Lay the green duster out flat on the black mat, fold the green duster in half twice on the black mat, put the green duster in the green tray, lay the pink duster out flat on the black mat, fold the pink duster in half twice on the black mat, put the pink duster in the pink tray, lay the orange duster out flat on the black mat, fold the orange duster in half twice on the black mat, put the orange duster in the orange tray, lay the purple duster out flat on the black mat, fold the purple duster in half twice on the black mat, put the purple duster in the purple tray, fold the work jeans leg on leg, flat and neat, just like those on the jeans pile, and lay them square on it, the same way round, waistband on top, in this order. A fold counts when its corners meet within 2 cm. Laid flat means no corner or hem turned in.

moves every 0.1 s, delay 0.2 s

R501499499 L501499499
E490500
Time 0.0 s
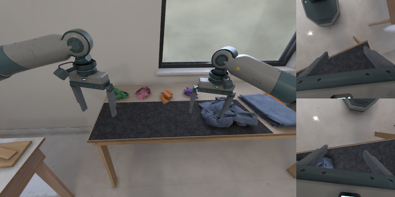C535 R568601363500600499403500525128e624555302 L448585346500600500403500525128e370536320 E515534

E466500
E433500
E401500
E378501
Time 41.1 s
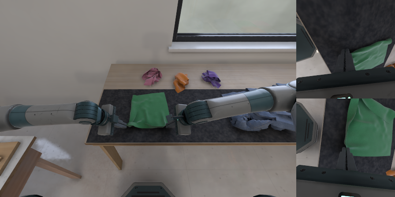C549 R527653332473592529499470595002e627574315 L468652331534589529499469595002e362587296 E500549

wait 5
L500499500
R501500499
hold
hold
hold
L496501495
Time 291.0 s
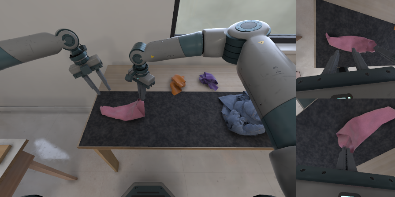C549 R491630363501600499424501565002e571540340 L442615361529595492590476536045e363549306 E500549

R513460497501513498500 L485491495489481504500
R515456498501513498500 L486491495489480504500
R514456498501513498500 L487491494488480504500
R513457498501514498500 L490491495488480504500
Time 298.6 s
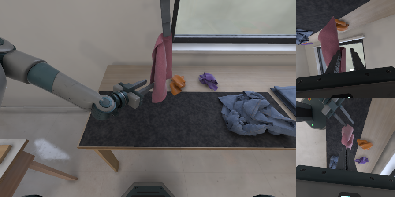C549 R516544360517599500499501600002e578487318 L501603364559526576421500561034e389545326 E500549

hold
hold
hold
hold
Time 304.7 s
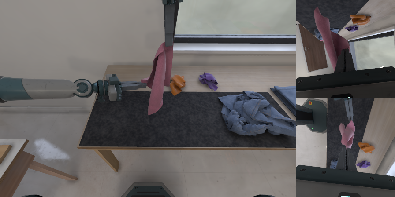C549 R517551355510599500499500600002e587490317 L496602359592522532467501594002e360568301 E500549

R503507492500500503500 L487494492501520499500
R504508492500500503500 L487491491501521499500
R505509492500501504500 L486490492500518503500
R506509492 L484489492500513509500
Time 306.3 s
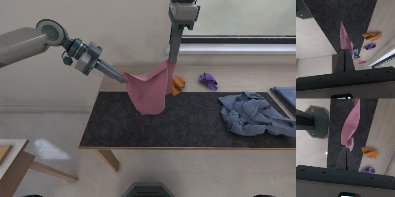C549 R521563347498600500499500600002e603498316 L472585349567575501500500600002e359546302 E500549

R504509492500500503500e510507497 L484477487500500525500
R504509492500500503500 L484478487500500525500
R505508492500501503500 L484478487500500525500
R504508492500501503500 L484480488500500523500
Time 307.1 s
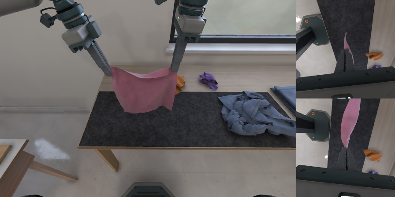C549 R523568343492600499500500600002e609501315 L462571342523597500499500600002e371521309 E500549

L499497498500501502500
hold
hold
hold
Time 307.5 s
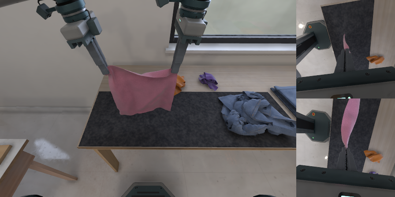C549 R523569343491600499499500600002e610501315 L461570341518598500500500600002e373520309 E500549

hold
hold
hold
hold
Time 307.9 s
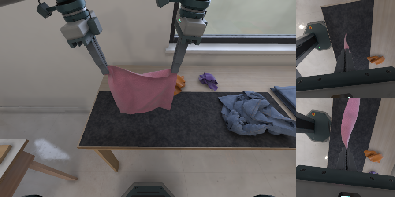C549 R523569343491600499499501600002e610501315 L461569341517598500500500600002e373520309 E500549

hold
hold
hold
hold
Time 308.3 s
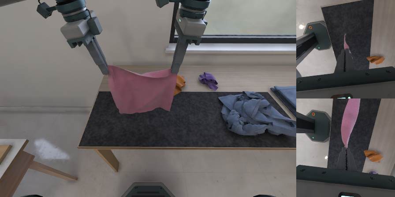C549 R523569343491600499499501600002e610501315 L461569341517598500500500600002e373520309 E500549

hold
R500500507 L500501507
R500502517501500499500 L499502516501500501500
R500505530 L499505529502500501500
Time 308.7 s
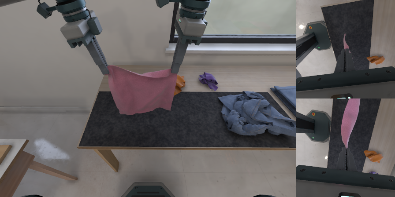C549 R523569343491600499499500600002e610501315 L461569342518598500500500600002e373520309 E500549

R501508539502501498500 L498506539503500502500e513503512
R501510544503501498500 L498507544503500502500
R502510547e482508514 L498506546503500503500
R503510547503500498500 L498506546503500503500
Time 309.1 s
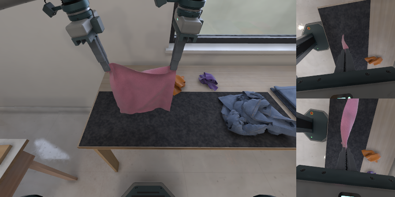C549 R523571352492600500499500600002e606504318 L461571351516599501500499600002e376521313 E500549

R503508548504500498500 L499506547503500503500
R503509548504500497500 L499506547503500502500
R503509548 L500506547504500502500e523503516
R502508548503500497500 L499506547504500502500
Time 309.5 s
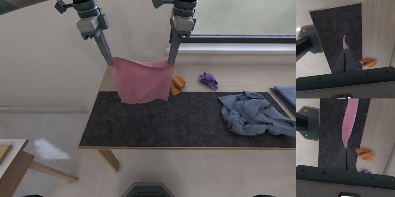C549 R524574367494600503499497600002e600506322 L460573366514599503500497600002e382522318 E500549

R502507547503500498500 L498507547504500503500
R501506547504500497500 L497508548
R501505545 L497508547503500502500
R501505538503501498500 L497507540503500502500
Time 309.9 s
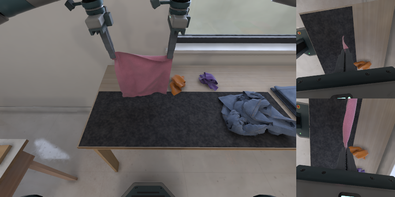C549 R524576383497600505499495600002e593510327 L459576381511599506500494600002e390523322 E500549

R501503528 L497505529
R500502516502500499500 L498502517
hold
hold
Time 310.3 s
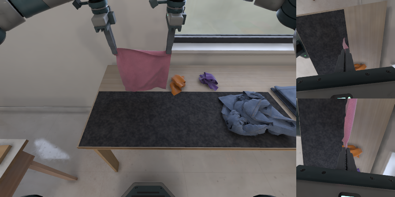C549 R524578394499600507500493600002e587513330 L458578393509599508500492600002e395525325 E500549

hold
hold
hold
R501499499
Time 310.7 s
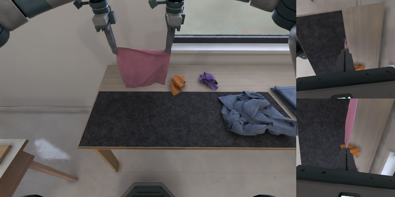C549 R524578396500600508499492600002e586513330 L458578395509599508500491600002e396525326 E500549

hold
hold
hold
hold
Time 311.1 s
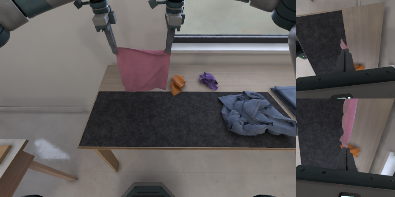C549 R524578396500600508499492600002e586513330 L458578395509599508500492600002e396525326 E500549

R500499499
hold
hold
R500499498
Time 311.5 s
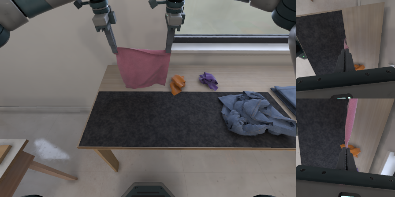C549 R524578396500600508499492600002e586513330 L458578395509599508500492600002e396525326 E500549

hold
hold
hold
hold
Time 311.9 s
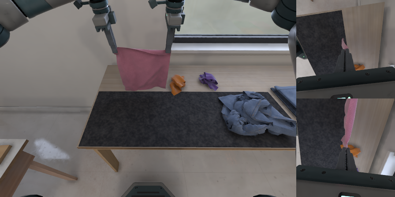C549 R524578396500600508499492600002e586513330 L458578395509599508500492600002e396525326 E500549

hold
hold
R500506498 L501507499e502502502
R500514498 L502515498
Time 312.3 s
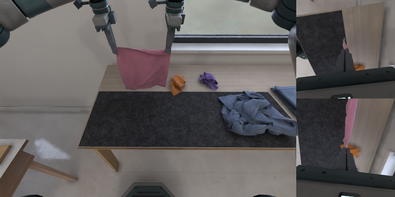C549 R524578396500600508499492600002e586513330 L458578395509599508500492600002e396525326 E500549

R499525496 L501526496
R499533493 L500533492501500500500
R500537486e508515502 L501536486
R502537480 L501534479
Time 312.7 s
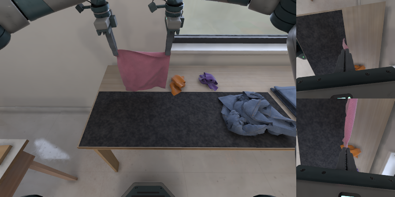C549 R524584396500600508499492600002e587516331 L458584394509599509500491600002e394528326 E500549

R502532471 L501531472e484514495
R501527465 L502528465
R501524461 L501525462
R500523460 L501523460
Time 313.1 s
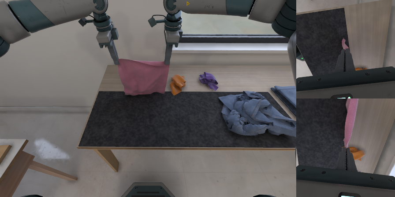C549 R524595389500600508499492600002e592518330 L458595388509599510500490600002e389533324 E500549

R500523460 L501522460
R501524460 L501522461499500500500
R501526460 L500523462
R501527462 L499525463e488511493
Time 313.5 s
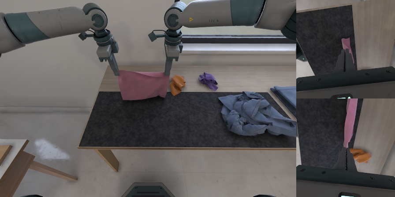C549 R524603378500600509499491600002e598520329 L459603376509599510500490600002e382537321 E500549

R500529463e506511500 L500527464499500500500
R500529465499500500500 L502528464498500500500
R499529466498500500500 L501529466
R499530468 L499530467
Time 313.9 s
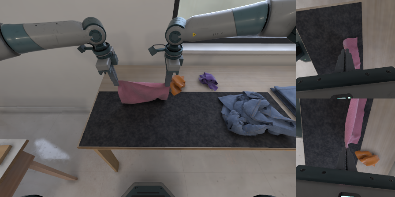C549 R524611366500600508499492600002e601522329 L459610365509599509500491600002e378539319 E500549

R500530467 L499531468
R501530466499500500500 L499532468499500500500
R501530466499500500500e502514503 L500532468498500500500
R502531466498500500500 L501533468
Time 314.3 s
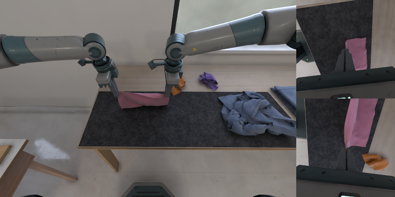C549 R524621356500600507499493600002e602526329 L459620355509599508500492600002e375545317 E500549

R501531467 L501533469
R500531468498500501500 L500533468498501500500e496517498
R500531468498500501500 L499532468
R500531468497500500500 L499532468497500500500
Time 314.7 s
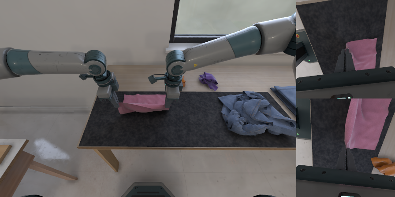C549 R524631346500600505499495600002e602531331 L459631345509599506500494600002e373551316 E500549

R501531469 L499531468
R501532470497500500500e495522505 L501532467497500500500
R500533470 L502532468
R499532471497501500500 L502531468497500500500
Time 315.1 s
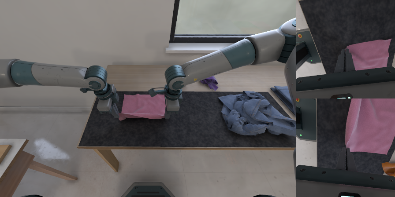C549 R524641336500600503499497600002e601538332 L458641336509600504500496600002e372556315 E500549

R499528475 L501526473
R500521481 L500519479
R501513488 L499512487
R501506493
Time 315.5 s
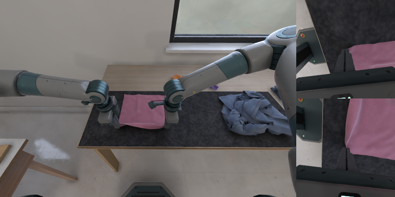C549 R524650328500600500500500600002e599545334 L459650327509600501499499600002e372563314 E500549

hold
hold
hold
hold
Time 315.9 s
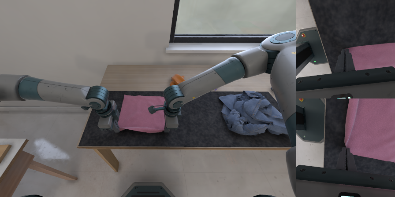C549 R524653326500600500500500600002e599546334 L459652325509600501500499600002e372564314 E500549

hold
hold
R501500499
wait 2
R500500500500500500540 L500499499500500500538
R500500500500500500540
R500500499500500500540
R500499499500500500513 L501499499
hold
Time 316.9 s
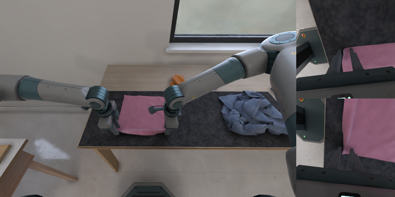C549 R525653326500600500500500600054e599547334 L459652325509600501499499600040e372564314 E500549

hold
hold
hold
R500489499 L499489499
R500478500 L498478500
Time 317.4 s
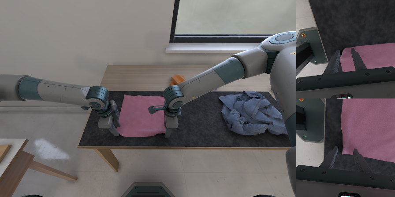C549 R524653326500600499500501600056e599547334 L459652325509600501500499600040e372564314 E500549

R501464503e506473496 L497465503500500502500
R503456506 L498457506500500504500
R506453514 L502454515500500505500
R510457521 L505456523500500506500
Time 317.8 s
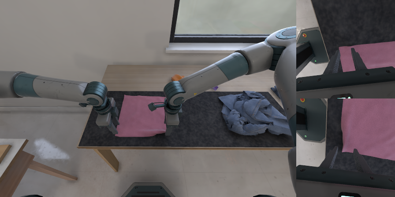C549 R525645327500600500500500600056e601541333 L458645326507600501499499600040e372559314 E500549

R510465523 L506465524499500506500
R508475520e510483492 L506475520
R505485513 L504486512500500503500e513487509
hold
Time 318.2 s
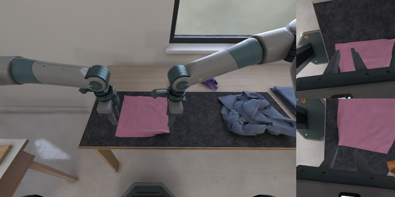C549 R527634334500600499500501600056e605533330 L459633332502600500499500600040e376551318 E500549

hold
hold
hold
R501501510500500500468 L500499512500500500484
